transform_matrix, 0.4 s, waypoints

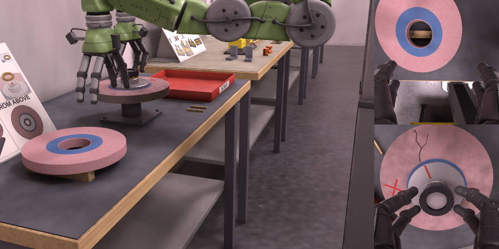R 618 -1 161, 0 0 -100, 34 94 0, 59, tips 18 -37 146, 18 38 146, -18 37 146, -18 -37 147. L 510 311 181, 0 0 -100, 0 -100 0, 126, tips 18 74 147, 18 -74 147, -18 -74 147, -18 74 147. Base. Camera -55 1180 439, 36 -88 -33, -93 -37 -2
right matrix: -0.939 0.344 -0.002 0.618 0.344 0.939 0.001 -0.001 0.002 0.000 -1.000 0.161; gripper: 0.059; thumb: 0.018 -0.037 0.146; index: 0.018 0.038 0.146; middle: -0.018 0.037 0.146; ring: -0.018 -0.037 0.147
left matrix: 1.000 0.000 0.003 0.510 0.000 -1.000 -0.002 0.311 0.003 0.002 -1.000 0.181; gripper: 0.126; thumb: 0.018 0.074 0.147; index: 0.018 -0.074 0.147; middle: -0.018 -0.074 0.147; ring: -0.018 0.074 0.147
base: 0.000 0.000 0.000

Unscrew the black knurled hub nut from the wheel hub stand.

right matrix: -0.424 0.906 -0.003 0.618 0.906 0.424 0.000 -0.001 0.002 -0.002 -1.000 0.161; middle: -0.018 0.038 0.146
left matrix: 1.000 0.000 -0.001 0.511 0.000 -1.000 0.001 0.311 -0.001 -0.001 -1.000 0.180
